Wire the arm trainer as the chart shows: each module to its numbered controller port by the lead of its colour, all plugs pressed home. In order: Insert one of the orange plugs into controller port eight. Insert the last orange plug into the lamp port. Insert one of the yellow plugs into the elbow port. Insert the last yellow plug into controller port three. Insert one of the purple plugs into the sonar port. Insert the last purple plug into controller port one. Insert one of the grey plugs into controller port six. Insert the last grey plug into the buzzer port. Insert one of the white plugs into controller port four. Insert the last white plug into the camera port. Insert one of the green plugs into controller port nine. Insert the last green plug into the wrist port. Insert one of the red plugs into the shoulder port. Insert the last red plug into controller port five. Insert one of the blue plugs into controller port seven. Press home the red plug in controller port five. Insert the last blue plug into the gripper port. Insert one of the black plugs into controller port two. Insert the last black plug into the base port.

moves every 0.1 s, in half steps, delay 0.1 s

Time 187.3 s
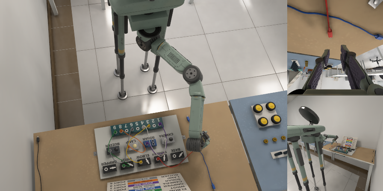C566 R617861342549579537441499580030e588794409

R499552478495498509500
R500548486497500506500
R499536492
R501524496
R500512500498500500500
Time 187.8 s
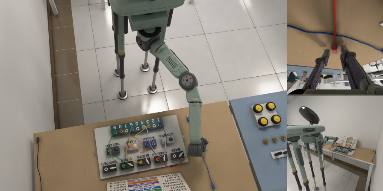C566 R617873338543583536440497580030e584804404

hold
hold
R500502500500500500470
hold
hold
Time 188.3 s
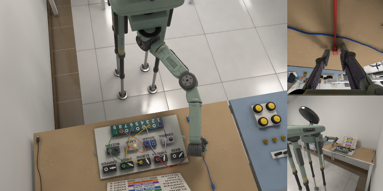C566 R617874338543583535439498580028e584805405

hold
hold
hold
hold
hold
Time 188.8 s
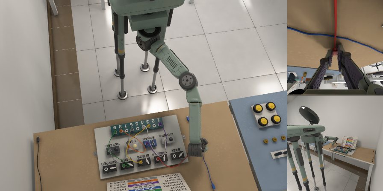C566 R617874338543583535439498580013e584805405

hold
hold
R500474500493496503500
R500448498487492504500
R500424498476486509500
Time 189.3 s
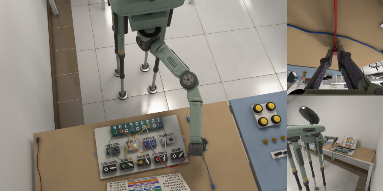C566 R617871338542584533438500578013e585803405

R498418498466480513500
R498416500457474518500
R498420498455472518500
R498430498459476516500
R499444496468480513500
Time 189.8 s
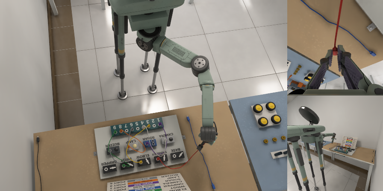C566 R617849337526596509423516561013e598789420

R500468498481488507500
R500492500493496503500
hold
hold
hold
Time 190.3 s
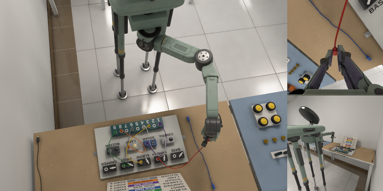C566 R617844337521598499418518554013e602785428

R500500498
R499500496 B499501500
R495500493 B497503500
R492500489 B495505500
R490500484 B493507500
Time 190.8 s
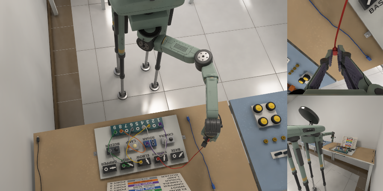C566 R616844337521598499418518554013e602785428

R487500480 B492509500
R485500478 B491510500
R485498476 B490511500
R485500476 B489511500
R485500476 B489511500
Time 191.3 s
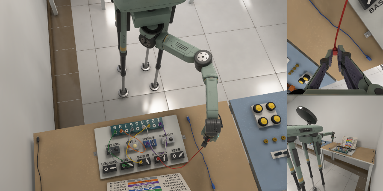C566 R617844337521598500418518554013e602786428

R485500478 B491509500
R487500480 B492508500
R490500484 B494507500
R493498491 B496505500
R497500493 B497503500
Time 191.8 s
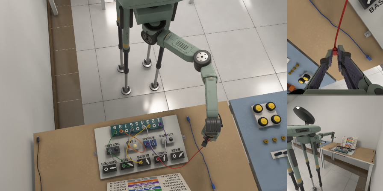C566 R617844337521598499418518554013e601788428

hold
hold
R500500500
hold
hold
R472496510492496503500
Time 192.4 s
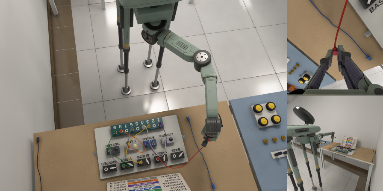C566 R617844337521598499418518554013e601788428

R442494522483490506500
R418490532476486509500
R401490538474484512500
R391490541472482514500
R384490544470482514500
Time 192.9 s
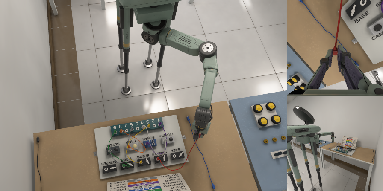C566 R601842343517597485412522543013e610783441

R382490545468482513500
R384490546470482514500e518492541
R382490545470482514500e519518525
R384490544468480513500e512518512
R384488544468480513500e502504500
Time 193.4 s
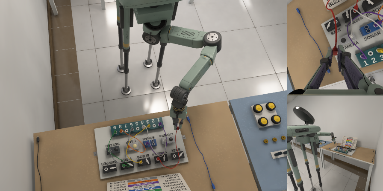C566 R570840355512591460405522521013e616780453

R384488544468482513500
R385492542468482513500
R385498538468482513500
R391512528470482512500
R394526517470480512500
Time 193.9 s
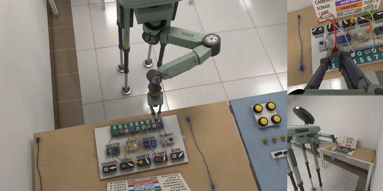C566 R540837366511576436401513498013e612779447

R410544497472482512500
R426556481474486510500
R451556473483490508500
R474544474489494504500
R490528482
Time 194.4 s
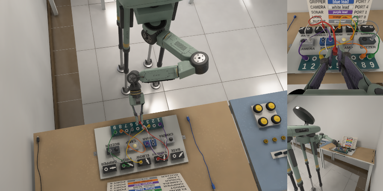C566 R518848365515561422402502482013e596787423

R497514492
R500504498500500500500
R500500500
hold
hold
hold
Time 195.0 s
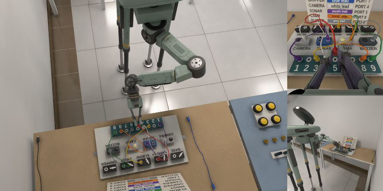C566 R517852362516559421402501481013e593791420

R500524500500500502500
R500548500497500504500
R500548500
R500534500
R500522500502500500500e495506495
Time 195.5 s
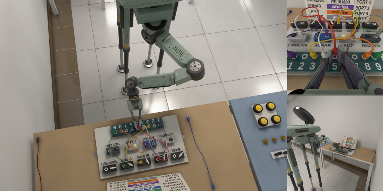C566 R517860362515558420402499481013e593796419

R500520500
R500516500502500500500
R500520500
R500524498504500501500
R500526498506500501500
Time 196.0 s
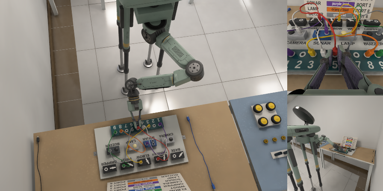C566 R517863362515558420402499481013e593797418

R500522498
hold
hold
R500508500502500500500
R500500500500500500510
R500498500500500500507
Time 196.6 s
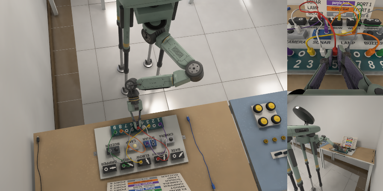C566 R517864362515558420402499480013e592798418

hold
hold
R500496502502500500500
R500476514512500502500
R500450528521500505500
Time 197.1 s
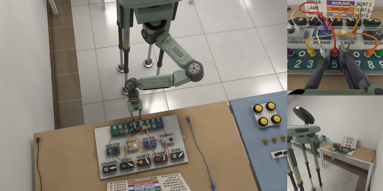C566 R517864363515559421402499480020e593798418

R505426533529498506500
R515414533537498508500
R533416523545498509500
R555428514549498511500
R580454508549498511500
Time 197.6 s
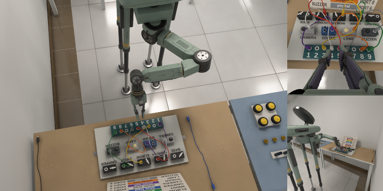C566 R522844370511582444402499479020e600787428

R599476502549498513500
R613496498551498514500
R622508498551498512510
R626514498551498512500
R623512500549498509500
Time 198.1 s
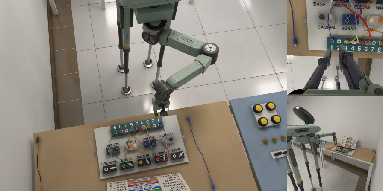C566 R550840371501599487403498476023e613790441

R623512500549498509500e498500498
R625516500549498509500e487476490
R619524499549498509500e474466474
R609534502549498509500e460474454
R592552505547498509500e454494441
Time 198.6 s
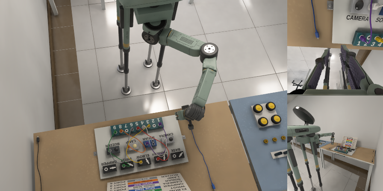C566 R582845371489594532403498474030e612789441

R576564507543500508500e449518432
R555562508536500505500e455536437
R537556508528500502500e463546450
R519536505516500500500e476532468
R510518501e487512482
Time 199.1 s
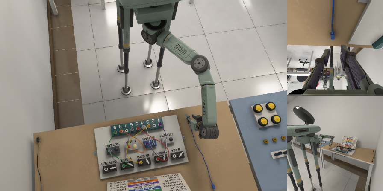C566 R598859373482578560404499472030e600795425

R504506501503502496500
hold
hold
R500500500500500500500
R500504500
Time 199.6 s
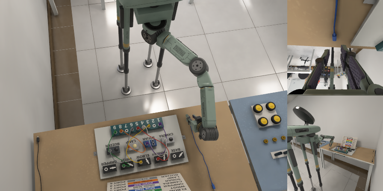C566 R598861373483577562404500473030e598796423

R502520500504500503500
R504540503505500505500e488526484
R504552503505500505500e486532482
R504548501503500505500
R502538500
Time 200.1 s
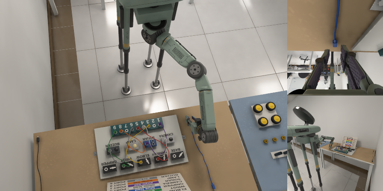C566 R599869373480574565404498473030e596801421

R500528500
R500514500500500500500
hold
hold
R500502500500500500470
hold
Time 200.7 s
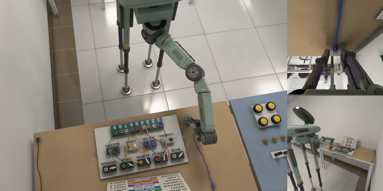C566 R599874373480573565404497473030e595806419

hold
R502502500500500498500
hold
R500502500
hold
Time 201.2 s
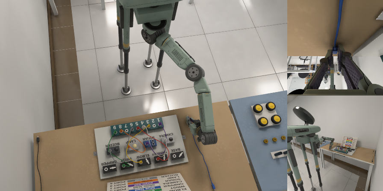C566 R599874373480573565404497473014e595806419

hold
hold
hold
R502482502494504499500
R506460503488510498500
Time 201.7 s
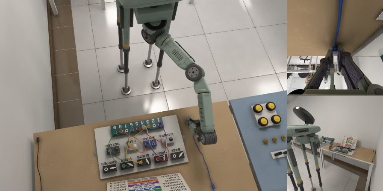C566 R599874373480573565404498473013e595806419

R510440503478516499500
R511438506470522500500
R515438508462528498500
R517440509458532498500
R517442509456534498500
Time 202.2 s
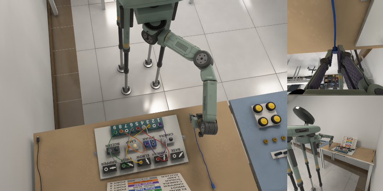C566 R602860375491586550401496491013e604787432

R517444509454536497500e546450602
R517444507454536497500e555488607
R519442507454536497500e561522610
R517442509454534497500e555542605
R517444507456534498500e541534603
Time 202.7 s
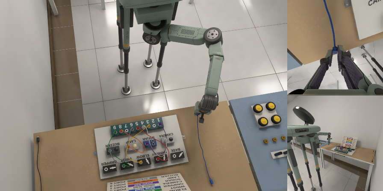C566 R606845377505599510403503525013e618777460

R517442507456534496500e530522601
R517442509454536495500e523522604
R517442509454536497500e517530602
R517442507454536497500
R516442502454536497500
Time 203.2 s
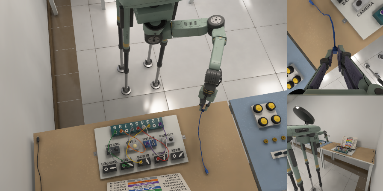C566 R611829379505594466416522549013e625785487

R516442500454536497500
R517442496454536497500
R516442490454536497500
R516444486454534497500
R514448484458532498500
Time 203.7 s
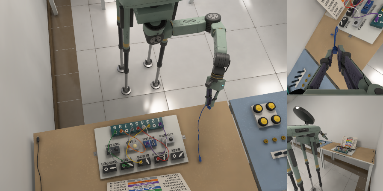C566 R615813378490572431436548559013e627802504

R512456486464528499500
R510466485472522498500
R507476477484512500500
R505482468
R502490476
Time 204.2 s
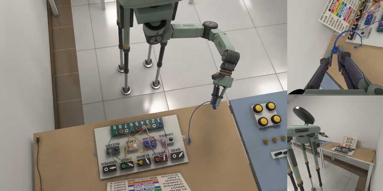C566 R618802374475550417450566555013e628817503

hold
hold
hold
hold
hold
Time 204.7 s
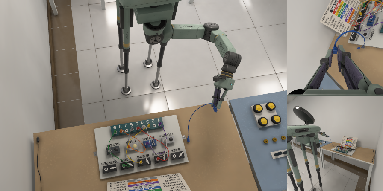C566 R619801371474550417449566555013e628816500

hold
hold
hold
R503490476
R509478451
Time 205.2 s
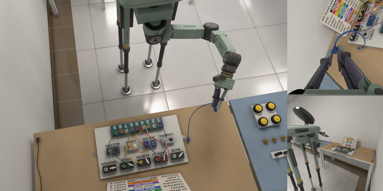C566 R618801371474550417449566555013e628816500

R509468439
R510462445
R506448456
R500436470
R482426485
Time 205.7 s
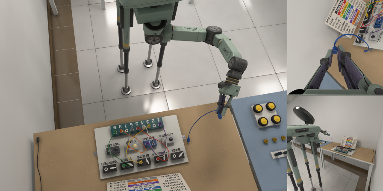C566 R621792358474550417449566556013e629807486

R462416496
R439414505
R418416508
R402416508
R394418509
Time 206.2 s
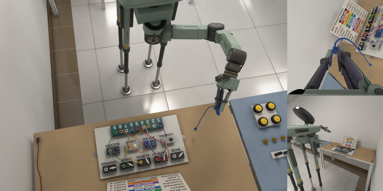C566 R608770357475550417449566555013e627792481

R386428507
R380440503
R377458496
R372470491e475452464
R368482489e476474440
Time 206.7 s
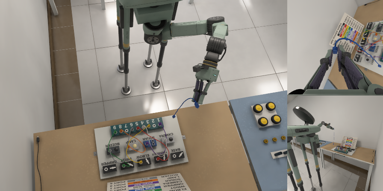C566 R578753358475550417449566555013e621774477

R367486486e475496411
R365488486e466500398
R363490484e455494394
R363494482e444500387
R366498478e433506381
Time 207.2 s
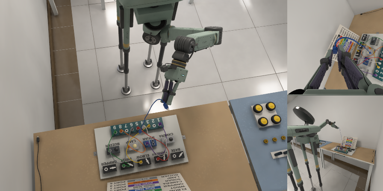C566 R542749354475550417449566556013e612770455

R369504473e423506390
R371510469e414502400
R367514466e406502409
R370514465e398510412
R370516465e394506426
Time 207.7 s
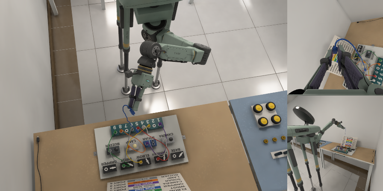C566 R506750347475550417449566556013e591771426

R368518462e385512430
R370522463e387510445
R376528462e397506461
R384534461e405504472
R391544458e408510476
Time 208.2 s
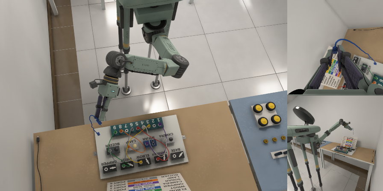C566 R472756337475551417449566556013e561773410

R394554454
R398558453
R398560453
R400562453
R411566459
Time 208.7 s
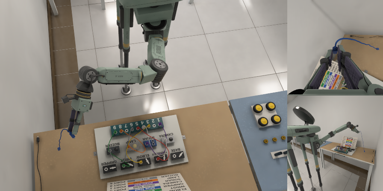C566 R443770325475550417449566556013e535777405

R427572463
R457578477498498502500
R485584492499496504500
R523584511503490510500
R552582530506482515500
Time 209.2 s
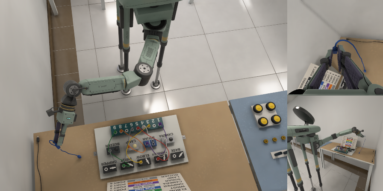C566 R426789318476549417448566554013e521786404

R572574547508474517500
R582566559511468522500
R588562563511466524500
R590562564511464524500
R591562566513462524500
